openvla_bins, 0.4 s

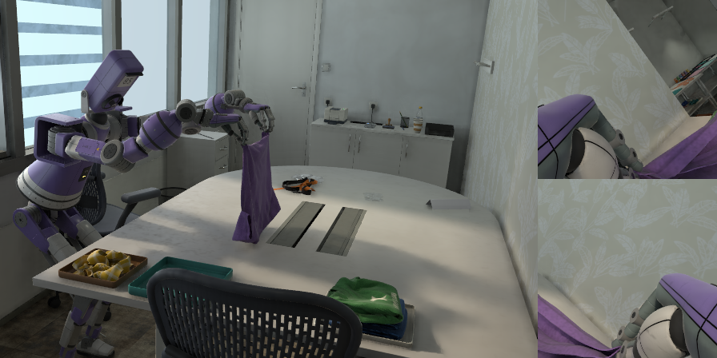R -89 -132 1874, 52 80 30, 84 -54 -2, 0, tips 14 44 125, 23 51 126, 4 46 125, -13 47 122. L -12 -194 2128, 37 91 -15, -64 37 67, 0, tips 13 -39 125, 23 -50 126, 4 -53 126, -13 -47 122. Base. Camera 782, 6 -96 -26

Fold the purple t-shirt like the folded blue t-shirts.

95 154 146 125 120 140 0 128 128 128 128 128 128 128 128 128 128 128 128 94 153 145 136 130 140 0 128 128 128 128 128 128 128 128 128 128 128 128 128 128 128
